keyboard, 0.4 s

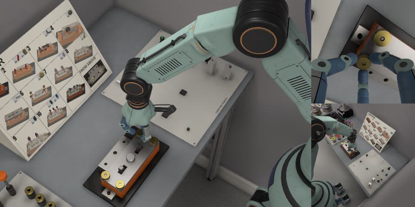R -44 1079 674, 0 100 0, -54 0 -84, 24, tips 0 -19 147, 18 10 147, -17 10 147. Base. Camera 1153, 0 81 58, 100 0 0

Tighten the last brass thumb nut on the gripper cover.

> x21 thumb 0 19 -10 index -24 -13 -16 middle 24 -13 -15
